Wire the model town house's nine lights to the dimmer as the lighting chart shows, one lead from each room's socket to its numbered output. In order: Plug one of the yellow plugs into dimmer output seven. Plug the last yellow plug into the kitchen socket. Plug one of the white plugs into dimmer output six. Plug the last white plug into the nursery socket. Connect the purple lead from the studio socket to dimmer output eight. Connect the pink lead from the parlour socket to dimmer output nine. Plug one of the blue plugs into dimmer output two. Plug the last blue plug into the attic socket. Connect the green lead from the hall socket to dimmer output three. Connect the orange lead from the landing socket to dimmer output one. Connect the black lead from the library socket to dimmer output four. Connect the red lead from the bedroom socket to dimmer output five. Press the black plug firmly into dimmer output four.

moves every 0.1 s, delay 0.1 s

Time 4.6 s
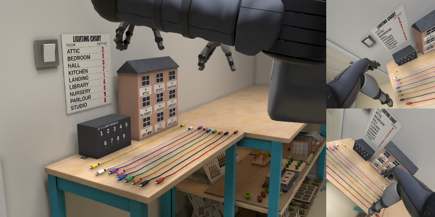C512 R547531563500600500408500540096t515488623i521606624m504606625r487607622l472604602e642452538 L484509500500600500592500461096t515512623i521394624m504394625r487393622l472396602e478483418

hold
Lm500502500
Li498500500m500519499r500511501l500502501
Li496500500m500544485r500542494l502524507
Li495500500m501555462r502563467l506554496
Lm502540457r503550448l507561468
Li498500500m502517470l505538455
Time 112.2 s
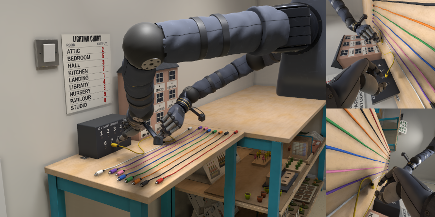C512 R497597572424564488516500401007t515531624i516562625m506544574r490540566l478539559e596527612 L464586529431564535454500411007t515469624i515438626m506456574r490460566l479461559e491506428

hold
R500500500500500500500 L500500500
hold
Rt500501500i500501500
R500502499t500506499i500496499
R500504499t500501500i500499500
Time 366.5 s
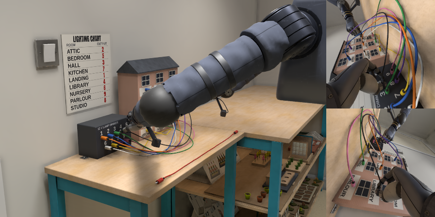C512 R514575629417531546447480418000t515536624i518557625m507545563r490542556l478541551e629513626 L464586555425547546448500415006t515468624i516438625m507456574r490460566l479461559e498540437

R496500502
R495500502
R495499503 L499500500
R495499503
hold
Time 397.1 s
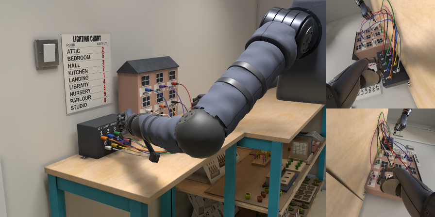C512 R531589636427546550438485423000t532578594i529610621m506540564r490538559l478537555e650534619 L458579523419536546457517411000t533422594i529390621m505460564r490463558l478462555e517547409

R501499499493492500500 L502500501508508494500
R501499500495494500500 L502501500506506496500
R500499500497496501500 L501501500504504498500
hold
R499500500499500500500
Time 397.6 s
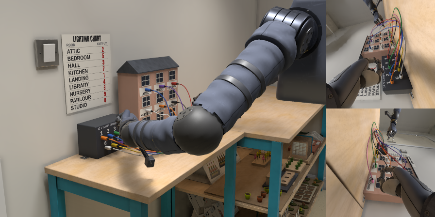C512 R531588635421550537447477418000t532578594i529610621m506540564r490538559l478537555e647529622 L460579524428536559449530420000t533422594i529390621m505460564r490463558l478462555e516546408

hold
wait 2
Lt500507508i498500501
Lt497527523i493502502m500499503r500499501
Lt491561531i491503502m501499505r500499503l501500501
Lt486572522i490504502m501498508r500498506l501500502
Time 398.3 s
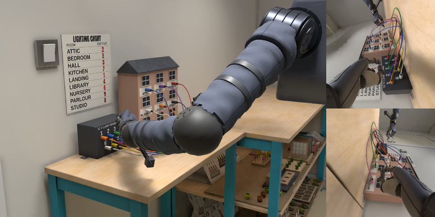C512 R531588635422550536447476419000t532578594i529610621m506540564r490538559l478537555e646529622 L460579524428536559449530420000t532430604i526390622m505459565r490462559l478462555e516546409

Lt486560506i493503501m501498507l501499504
Lt490536496m500498505
Lt495517496r500500502
Lr500499502
Ll500499501
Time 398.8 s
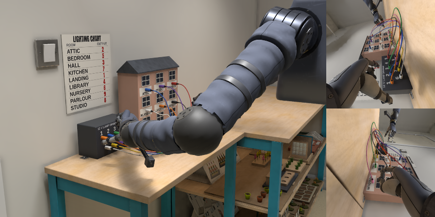C512 R531588635422550536447476419000t532578594i529610621m506540564r490538559l478537555e646529622 L460579524428536559449530420069t516510624i516394624m506457574r490461565l479462559e516546409

Rt500497503i499500500
Rt499483517i495499501m500500502
Rt494457530i491497502m500501505r500500502l501500501
Rt489431527i491496502m501502507r500501504l501501502
Rt487436514i492496502m501501506r500502506
Rt488450500i495498501m500502505l500501504
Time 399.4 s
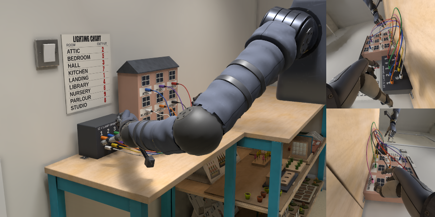C512 R531588635422550536447476419022t527538624i520608623m506541569r490538561l478538556e646529622 L460579524428536559449530420072t515512623i516394624m506457574r490460566l478461560e516546409

Rr500501503l500501503
hold
hold
hold
hold
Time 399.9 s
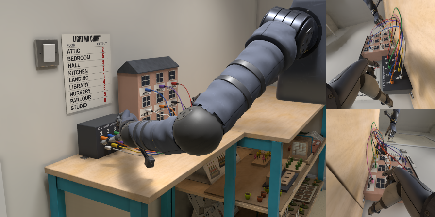C512 R531588635422550536447476419071t515488623i515604624m506543574r490540566l478539560e646529622 L460579524428536559449530420072t515512623i516394624m506457574r490460566l478461560e516546409

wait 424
R500500499t500509501i500495501 L502499503499500499500t500495502i499511502
R499500498501500500500t500516501i500488501 L505499507498500499500t500488502i499518502
R498501498t500515501i500488501 L509499513497501500500t500488501i500516501
R498502497502500500500t500512500i500492499 L514499518496501499500t500489500i500511500
R497502496t499513500i499492499 L516498520495501499500i500504500
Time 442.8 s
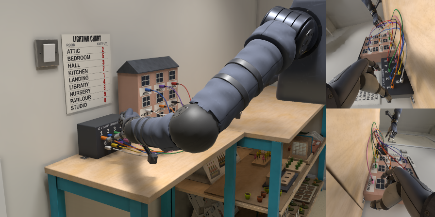C512 R530589634422550537447477418048t516504625i515591626m506543574r490540566l478539560e646529621 L463579528429539559448528419053t515502625i515412626m506457574r490460566l478461560e514545410

R496502496502500500500t499513500i499490500 L517499519494501499500i500504500
R495502496503500500500t500512500i500488500 L515501516494501499500t500497498
R494502496t500509500i500488500 L512502514494501499500t500501500
R495502496502500499500t500508500i500488500 L510504513495501499500t500493500i501508499m500500499r500500498l500500499
R496502497t500508500i500487500 L508505512495501499500t500495500i500500499m500500501r500500499l501500500
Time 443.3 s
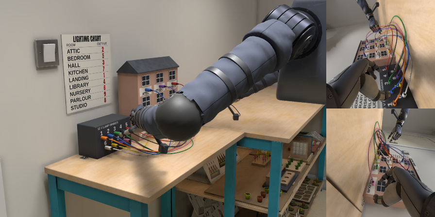C512 R527590632422548539447481417023t515521625i515575626m506543574r490540566l478539560e645531621 L471580538430546555448519417044t515496625i515417625m506457574r490460566l478461559e507541416

R495501496502500500500t500510500i500489500 L507507512495501499500t500496500i500498500m500500501
R494501496t501505499i501494499 L505507512496501499500t500498500r500500501l500500501
R494502495502500500500t500502500i500496500 L502508509497501499500
R493502494t500502499i500495499 L499509506
R492502494501500500500t501509498i502489497m500500498r500501498l501500498 L496511505m500500499
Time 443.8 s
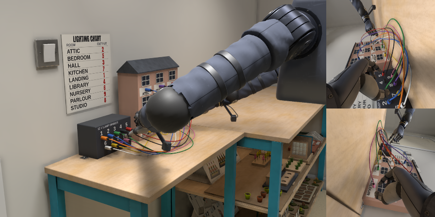C512 R524591630422547541447484417008t515530624i515563626m506543574r490540566l478539560e643532621 L473584544432551552447514417038t515490625i515417625m506457575r490460566l478461560e502539423

R493502495502500500500t500501500i500498500m500501500r499500500l501500500 L495513504
R494503496t500505499i500496499m500500499r500500499l500500499 L493512505
R495503497t499497501i498506501m500500502r500500501l500500501 L493511505
R496502498i499505501m500500501 L495508503
R497501498501500500500 L497505502
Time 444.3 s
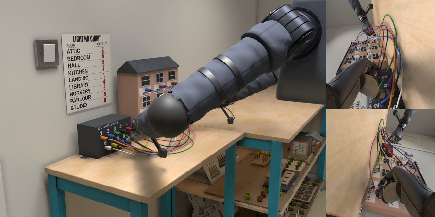C512 R521592628422546542447486417002t515534624i516558624m506543574r490540565l479539559e640535620 L470591546432551552447514417038t515489625i515417625m506457574r490460566l478461560e502542427

L498502501
hold
hold
R499501500 Lt500496500i500504500
R497501500 L499500501t500489500i500512500
R496501501 L497501501t500489500i500512500
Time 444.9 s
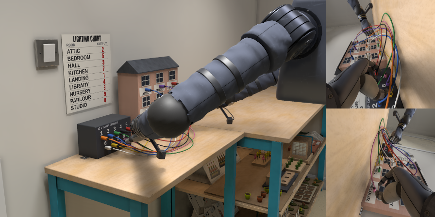C512 R520593628422546542447486416006t515532624i515561625m506544574r490540566l479539560e639535620 L469592547432551552447514417034t515487625i515419625m506457574r490460566l478461560e502543428

R495501501 L495502502t500490500i500512500
R494502502 L493503503t500490500i500511500
R494502503 L491504504t500490500i500505500
R493503503 L491505504t500496500i500505500
R492504503 L491506504t500498500i500501500
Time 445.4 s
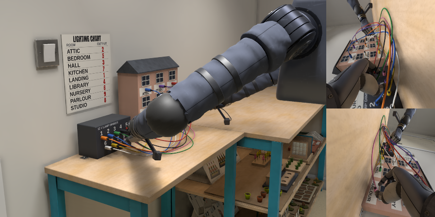C512 R517594628422546542447486416006t515532624i515561625m506544574r490540566l479539560e636536620 L465593548432551552447514417010t515471625i515435625m506457574r490460566l478461560e501543430

R494504503 L492505504t500496499i501507499r500500499l501500499
R495504502 L494504504t500498500i500502500r500501500l501500500
R497503502 L495503503t500493498i501507498r500500499l500500499
R499503502 L497502502t499500500i499499500m500499501r500500501l500501500
Li499498500m500499502
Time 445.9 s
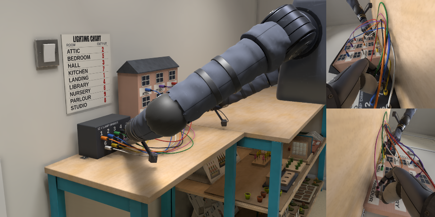C512 R514595630422546542447486416006t515532624i515561625m506544574r490540566l479539560e632537619 L463596550432551553446514417002t515466624i516441625m506457573r490460566l479461559e501544434

L498501500t500503501i499497501
Li499498501
R499500500 Ll500499500
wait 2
Li500501499r500500499
R499501500l501500500 Lt500499500
Li500501499
hold
Li500501500m500500501
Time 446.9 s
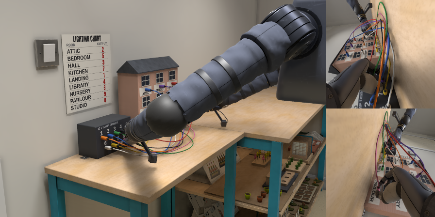C512 R514596630422546542447486416006t515532624i515561625m506544574r490540566l479539560e632538619 L463596550432551553446514417006t515468625i515438625m506456574r490460566l478461559e501544434

hold
Rt500504500i500495500 Lt500495500i501504500
Rl499500500 L499501502m500501500
R499500500t500504500i501494500 Lt500494500i501505500m499500500
Rt500502500i500497499 Lt500499500i500505500
Rt501507498i501492497m500500499r500500499l501500499 Lt500495499i500504499m500499500
Rt501512497i502488496m500500497r500500497l501500497 Lt500489497i501509497m501500498r500500498l501500498
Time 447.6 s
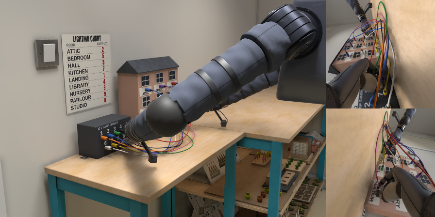C512 R514596630422546542447486416002t515534625i516558626m506544574r490540566l478539560e632538619 L463596550432551553446514417001t515465625i516441626m505457573r490460566l478461559e501544434

Rt501513496i502487496 Lt501485495i502513495m501500497r500500497
Rm500500497r500500497l501500497 L498500501i502512496m500500497r500500497l501500497
Rm500500497r500500497l501501497 Lm500500497r500500497
Rm500500497 Lt501487496m500500497r500500497l501500498
Rm500500497r500500497l500500498 Lm500500497r500500497l500500498
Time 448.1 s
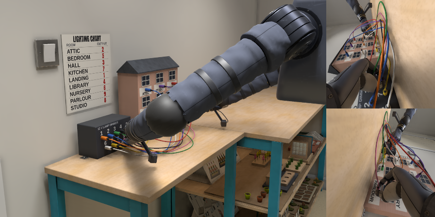C512 R514596630422546542447486416000t515535625i516557626m506544570r490540561l479540555e632538619 L463596550432551553446514417000t515463625i516442626m506456569r490460562l479461556e501544434

Rm500500497l500500498
Rm500500497r500501497l500500498 Lm500500497r500500497l500500498
hold
Rm500500497l500501499 Lm500500497r500499497l500499498
Rr499501499l500501499
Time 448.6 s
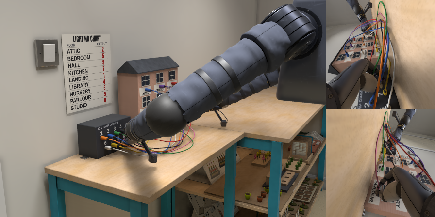C512 R514596630422546542447486416000t515535625i516557626m506544566r491541557l479540552e632538619 L463596550432551552446514417000t515463625i516442626m506456565r490460559l479460553e501544434

hold
Rm500501498r499501499l500501499 Lm500499498r499499499l500499499
R499500501t502516494i503483493m500501499r500502499 Lt501482494i502516494
R499500502t502519493i503480492 L498500501t502480492i503519492r500499499l500499499
R498499502t502520493 L497500501t502479492r500498499
R498499503 L495500502
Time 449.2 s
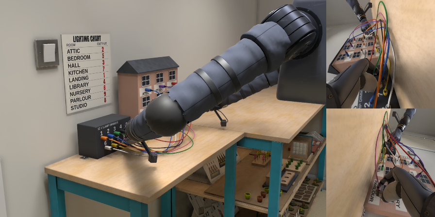C512 R514596630422546542447486416000t515536624i516556626m506545563r490543556l478542551e632537619 L463596550432551552447514417000t515463625i516442625m506454563r490458556l478458551e501544434

R497500503 L494500503
R495500504 L494501503
R494500505 L493501503
R493500505 L491501503
R494501505 L491501503
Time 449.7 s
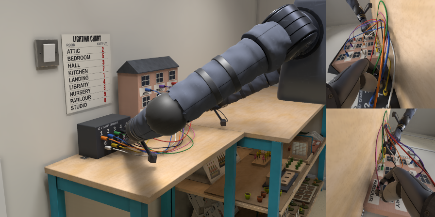C512 R514595630422546542447486416000t516536624i516556626m506545563r490543556l478542551e631537619 L462596551432551553446514417000t516463625i516442625m506454563r490457556l478458551e501544435

R494501505
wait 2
R495501504 L491501503
R496501503t502521492i504479491 L490502503t501478491i504520492
R497501503i504478491 L489502503i504521492
R498502502 L489501503
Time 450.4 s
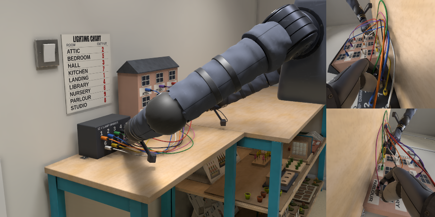C512 R514595630422546542447486416000t516536624i516556626m506545563r490543556l478542551e631537619 L462596551432551553446515417000t517463625i517442625m506454563r490457556l478458551e500544436

R498502501 L489502504t500478491
R499501501 L490501506
hold
Li493516492
R499502502
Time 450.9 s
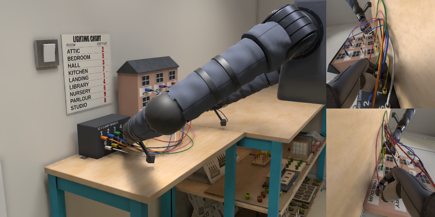C512 R514595630422546542447486416000t515536624i516556626m506545563r490543556l478542551e631537619 L461596551432551553446514417000t515461624i527446625m506454562r490457556l478458551e500544436

L491499506
Lt504480492i498519491
hold
hold
R499501501
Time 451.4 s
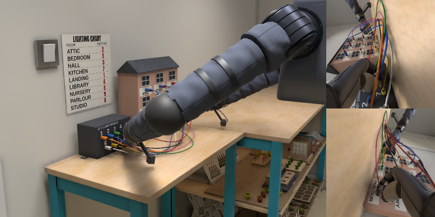C512 R514595630422546542447486416000t515536624i516556626m506545563r490543556l478542551e631537619 L461597551433552553446514417000t515460624i518446624m506454562r490457556l478458551e500544436

L490495503
R499501501
Ri504479491 L491495502t499485493i502513494m500501501r500500501
R499501500t501513496i502487495m500500502r500499502l501499503 L493495501t498494497i501505498m500500503r500501502l500501501
R500502500t500502499i500499498m500499505r500499505 L495495500t497506500i499495501m500503507r500502506l501502506
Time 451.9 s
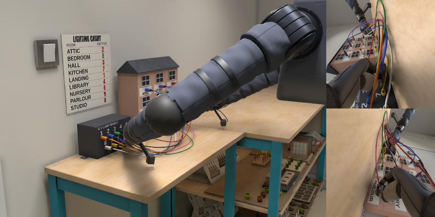C512 R514595630422546542447486416000t515536624i516556626m506545563r490543556l478541551e632537619 L461597551433551553445514417000t519457623i518448623m506455562r490457555l478458551e500544436

Rt500496500i499505499m500499506r500498505l501498507 L498495499t496511501i498490502m500501508r500502509
Ri499505499m500499508 L501495498t496512502i498490502m500501507r500501509
Rt501496500i500504500r500500502 L502496499t497510502i498493501m500500505r500500507
Rt500498500m500499504r500500502l500500502 L501499499t499504501m500500505r500500504l500500502
Ri500500501m500500502r500500502l500500503 L500499499t499500500i499500500m500499506r500500501
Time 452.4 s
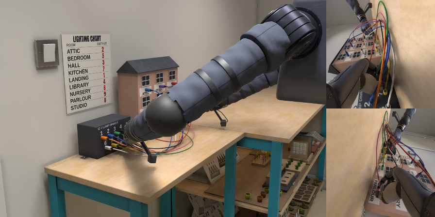C512 R514596630422546542447486416007t515531624i516562625m506544573r490541562l479539558e632538619 L462596550432551553446514417008t515470625i516437626m506457571r490460566l479460557e501544434

Rt500501500r500500502 Lt500499500m500499506l500500502
Ri500499500r500500502 Lr500500499
Li500502500m500499503
Rr500499501 Ll500501501
Rr500499501 Li500502499
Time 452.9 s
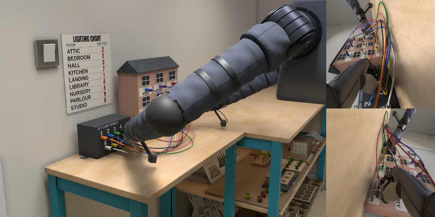C512 R514596630422546542447486416006t515532624i516562626m506544574r490541565l479539561e632538619 L462596550432551553446514417007t515469625i515437626m506456577r490460566l479460559e501544434

Lm500500501
R500499499l500500499 L501499500m499500500
R502497498 L503498498m500500499
R505495497 L505496496
R507495496 L508493494m500500499
R508494496 L510493493m500500498
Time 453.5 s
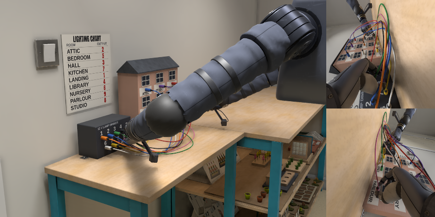C512 R515595629422546542447486416006t515532624i516562626m506544574r490540566l479539560e633537619 L464595549432551553446514417007t515469625i515439625m506456577r490460566l478461560e501544432

R509495497 L511493494i500499500
R510496498 L510494496
R510497499 L508496497
R508498500 L506498499
Li500499501
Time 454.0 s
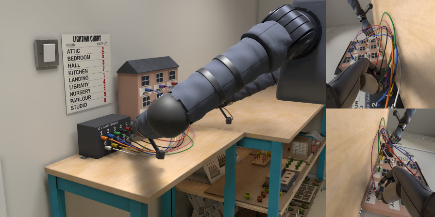C512 R520592628422546542447486416006t515532624i516562626m506544574r490540566l479539560e639535620 L469592546432551552447514417007t515469625i516438625m506456575r490460566l478461560e502543428

hold
hold
R500499500
Lt500502500i499499500
R502499501 L501499499t500510499i499490499
R504498502 L502499500t501518499i500482499
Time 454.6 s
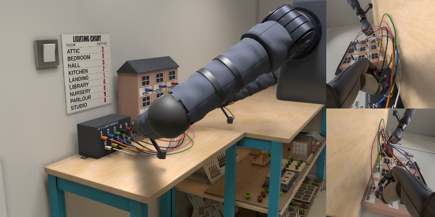C512 R521592628422546542447486416006t515532624i516562626m506544574r490540566l479539560e640535620 L469591546432551552447514417008t514469625i515437626m506456575r490460566l478461560e502543428

R507497503 L502499500t501518500i500482500
R509496504 L503498499i500489500
R509496505 L504496498t500505500
R509496505 L505494497
R510495506 L505493496
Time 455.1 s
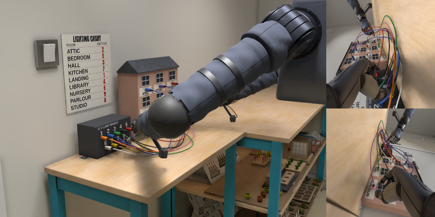C512 R524590630422546542447486416006t515532624i516562626m506544574r490540566l479539560e643533620 L471590546432551553446514417037t515489625i515418625m506456575r490460566l478461560e503543427

R511494506 L506491496
R512495506 L506490496
R512495505 L505490497
R514493505 L503492500
R515491504 L502493502501500501500
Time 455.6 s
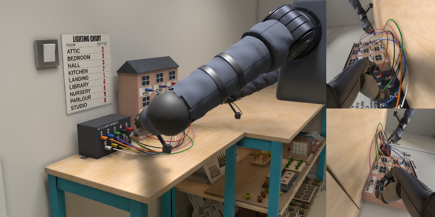C512 R531588633422546542447486416006t515532624i516562626m506544574r490540566l479539560e648529621 L474586544432551552447514417038t515489624i515417625m506456575r490460566l478461560e503540423

R517488504 L502492504503500502500
R519485503 L502492504504499503500
R518485502 L502493505505499503500
R516486501 L502494505505499504500
R512489501 L501495503504499503500
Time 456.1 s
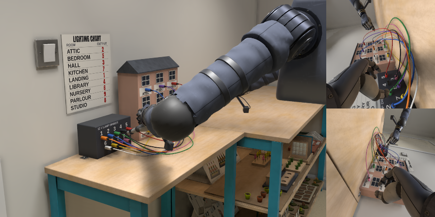C512 R540581635422546542447486416006t515532624i516562626m506544574r490540566l479539560e658523621 L475581546430546555447517417038t515489624i515417625m506456575r490460566l478461560e505544423

R508494500 L501496502503499502500
R504498500 L500498501502500502500
R501499500
hold
hold
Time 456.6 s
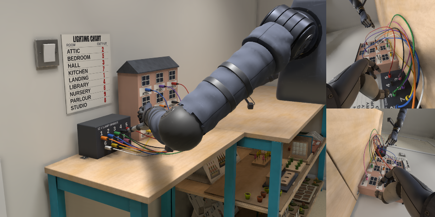C512 R544578635422546542447486416006t515532624i516562626m506544574r490540566l479539560e661520621 L475579547428540556447519418038t515489624i515417625m506456575r490460566l478461560e508549423

hold
hold
hold
R501500499
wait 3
L498500502t500491500i500508500
L495501503t500487500i500512500
L492502505t500487500i500512500
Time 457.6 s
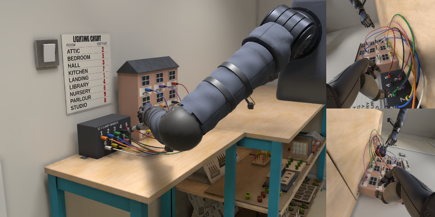C512 R544578635422546542447486416006t515532624i516562626m506544574r490540566l479539560e662520620 L475580547428540556447519418035t515488624i515419625m506456575r490460566l478461560e508549424

L490504507t500490500i500512500
L489506508t500491500i500511500
L488507508t500492500i500506500
L488507507t500497500i500504500
L489507506i501503499
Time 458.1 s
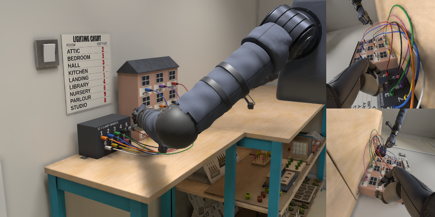C512 R544578635422546542447486416006t515532624i516562626m506544574r490540566l479539560e662520620 L469582551428540556447519418009t515470624i515437626m506456575r490460566l478461560e506549429

L491506505t500494498i501509498m500500498r500500498l501499498
L494505504t500497499i500503499m500500499r500500499l501500499
L497503503t501492498i501507498m500500498r500500498l500500498
L499502502t499502501i499495501m500500501r500500501l500500501
Li499494501
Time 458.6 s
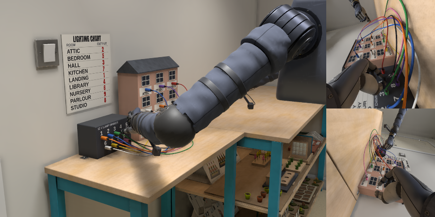C512 R544578635422546542447486416006t515532624i516562626m506544574r490540566l479539560e662520620 L465585554428540556447519418001t516465623i516443624m506456573r490460565l479461559e506550433

Lt499503501i499493502
Li500498501
hold
R500499500
L500501499
hold
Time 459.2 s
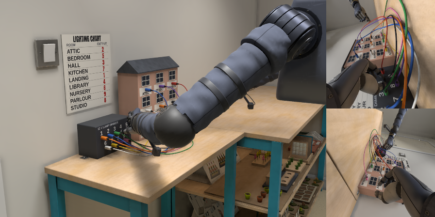C512 R544577635422546542447486416006t515532624i516562626m506544574r490540566l479539560e662520620 L465585554428540556447519418006t515468624i516438626m506456574r490460566l479461560e506550433

L500502499
R500500500 L500502499
Lt501500500
hold
hold
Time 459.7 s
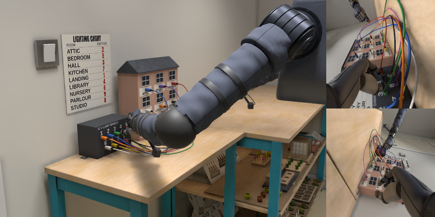C512 R544577635422546542447486416006t515532624i516562626m506544574r490540566l479539560e662520620 L465586554428540556447519418006t515468624i516438626m506456574r490460566l479461560e506551433

Lt500495500i500507500
L500501500
Li501508499
L499501500t501499499i501505498
Lt501494498i502509497m500500499r500500499l500500499
Lt501490497i502513496m500500497r500500497l500500497
